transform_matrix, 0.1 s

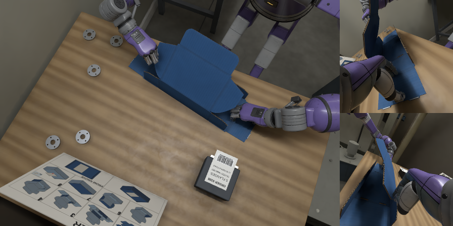R 472 -225 924, 0 31 -95, 24 92 30, 0, tips 21 44 80, 17 50 125, 6 44 75, -10 40 66. L 430 161 817, 1 0 -100, -16 99 -1, 57, tips 15 -11 124, 21 -82 125, 4 -83 125, -12 -83 122. Base. Camera 818 95 1792, -23 -17 -96, -58 82 -1
right matrix: -0.971 0.239 0.004 0.472 0.228 0.922 0.312 -0.225 0.071 0.304 -0.950 0.924; gripper: 0.000; thumb: 0.021 0.044 0.080; index: 0.017 0.050 0.125; middle: 0.006 0.044 0.075; ring: -0.010 0.040 0.066
left matrix: -0.987 -0.158 0.008 0.430 -0.158 0.987 -0.004 0.161 -0.007 -0.006 -1.000 0.817; gripper: 0.057; thumb: 0.015 -0.011 0.124; index: 0.021 -0.082 0.125; middle: 0.004 -0.083 0.125; ring: -0.012 -0.083 0.122
base: 0.000 0.000 0.000

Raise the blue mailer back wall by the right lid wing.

right matrix: -0.969 0.245 -0.015 0.491 0.226 0.913 0.339 -0.226 0.097 0.325 -0.941 0.931; thumb: 0.021 0.045 0.081; index: 0.017 0.048 0.125; middle: 0.006 0.043 0.075; ring: -0.010 0.040 0.067
left matrix: -0.987 -0.159 -0.003 0.429 -0.159 0.987 -0.005 0.162 0.003 -0.005 -1.000 0.804; gripper: 0.042; thumb: 0.016 -0.020 0.123; index: 0.020 -0.082 0.125; middle: 0.005 -0.074 0.124
base: 0.000 0.000 0.001
